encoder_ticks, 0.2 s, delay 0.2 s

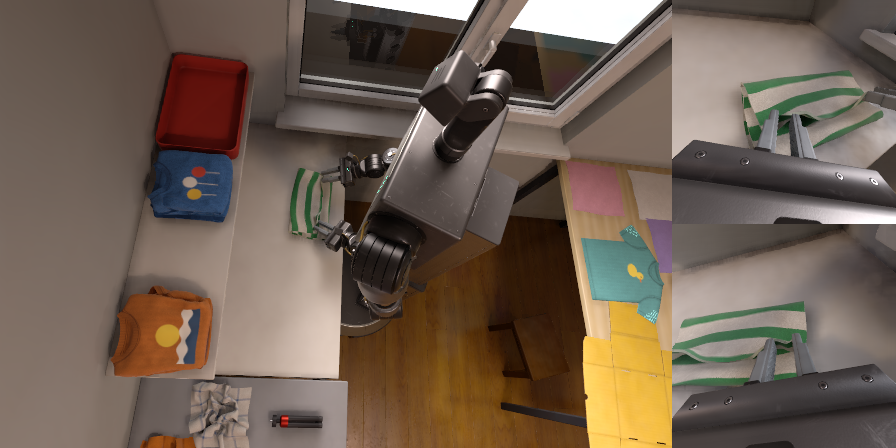R joints -26 10 -8 83 -18 5 -5, 329 -181 45, 78 42 -47, 47 -88 0, 23. L joints -18 1 -64 66 53 6 17, 257 17 45, 88 -17 -45, -18 -98 0, 17. Torso joints 945. Base. Camera 172 513 1434, 2 -36 -93, -89 -42 14
1756,2157,1961,2995,1847,2109,1988,23,1839,2059,1325,2801,2655,2114,2238,17,945,0,0,2048

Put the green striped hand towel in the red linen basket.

1752,2157,1961,2999,1848,2108,1988,32,1838,2057,1324,2800,2656,2116,2237,32,945,0,0,2048
